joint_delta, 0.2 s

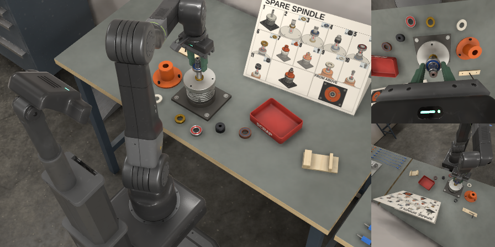R joints -26 19 90 0 71 26, 464 127 175, 0 0 -100, 0 100 0, 41. Torso joints 421. Base. Camera -405 -671 1349, 43 45 -78, 64 -77 -9

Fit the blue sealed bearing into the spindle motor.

R500513520500467500490 B500500500
